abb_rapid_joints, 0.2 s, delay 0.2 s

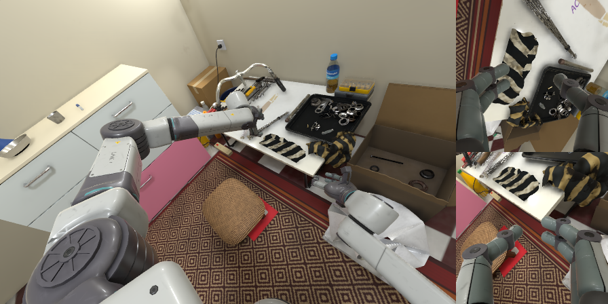R joints 66 6 -84 76 15 -26 144, 658 235 461, 40 72 -57, 67 -65 -35, 25, tips 0 -22 145, 12 21 146, -12 20 146. L joints 104 75 -103 94 61 -45 -128, 731 573 539, 41 14 -90, 86 27 43, 60, tips 0 39 146, 12 -39 147, -12 -39 147. Torso joints 23. Camera 319 70 1124, 26 65 -71, 66 -66 -36
T_ROB_R: MoveAbsJ [66.2,5.5,-83.5,76.1,14.8,-25.5,143.8], vmax, fine, tool0;
T_ROB_R: g_MoveTo 25.0;
T_ROB_R: Set_thumb [0.0,-21.6,145.3];
T_ROB_R: Set_index [11.5,20.5,146.4];
T_ROB_R: Set_middle [-11.5,20.5,146.4];
T_ROB_L: MoveAbsJ [104.3,74.9,-103.0,94.0,61.1,-45.5,-127.9], vmax, fine, tool0;
T_ROB_L: g_MoveTo 60.2;
T_ROB_L: Set_thumb [0.0,38.8,145.7];
T_ROB_L: Set_index [11.5,-38.5,147.0];
T_ROB_L: Set_middle [-11.5,-38.5,146.6];
Set_torso [22.6];

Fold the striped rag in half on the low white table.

Stop;
